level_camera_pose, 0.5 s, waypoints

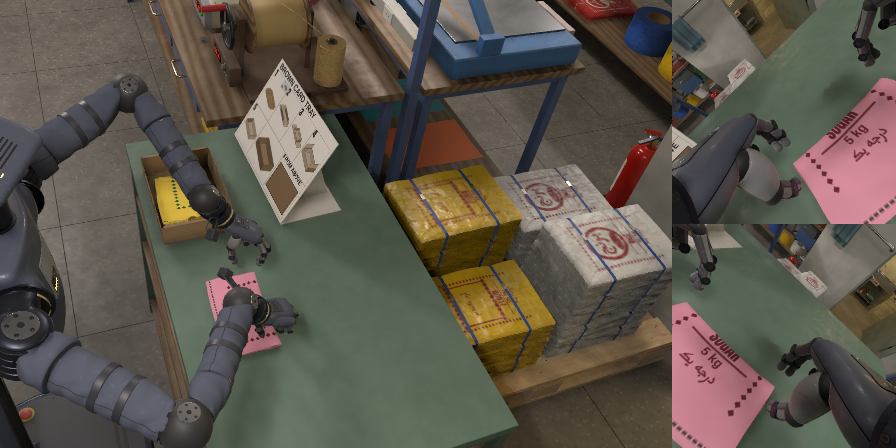R -2 1357 960, -4 100 6, 82 0 57, 42, tips 15 19 125, 24 76 126, 6 76 125, -10 40 66, -22 39 59. L -80 1357 1166, 0 100 -7, -99 0 -12, 46, tips 15 -16 124, 24 -77 125, 6 -77 125, -10 -40 66, -21 -39 59. Base. Camera 2270, 8 72 69, 99 -11 0
R499839490496600506582500557042t500500500i500500500m500500500r500500500l500500500 L480839541500600493401500488046t500500500i500500500m500500500r500500500l500500500 B500500500

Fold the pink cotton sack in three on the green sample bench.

R499842492496600505583500556046t500497500i500501500m500501500 L481842540501600493401500489046m500501500r499500499
